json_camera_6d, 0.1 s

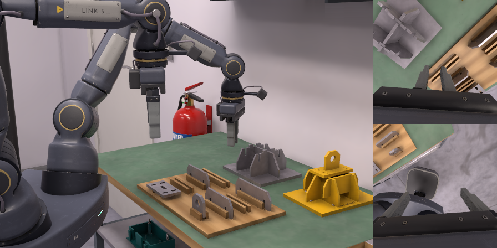R -67 1 1063, 2 97 25, 10 25 -96, 110. L 137 50 1553, 2 97 25, -36 24 -90, 24. Base. Camera 575, -2 -97 -25
{"right": {"position": [-0.067, 0.001, 1.063], "rotation": [0.995, -0.044, 0.092, 0.101, 0.249, -0.963], "gripper": 0.110}, "left": {"position": [0.137, 0.050, 1.553], "rotation": [0.934, 0.070, -0.350, -0.356, 0.242, -0.903], "gripper": 0.024}, "base": [0.000, 0.000, 0.000]}

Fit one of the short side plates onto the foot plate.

{"right": {"position": [-0.066, 0.001, 1.063], "rotation": [0.995, -0.045, 0.092, 0.101, 0.249, -0.963], "gripper": 0.110}, "left": {"position": [0.114, 0.052, 1.544], "rotation": [0.860, 0.110, -0.498, -0.509, 0.226, -0.830], "gripper": 0.024}, "base": [0.000, 0.000, 0.000]}
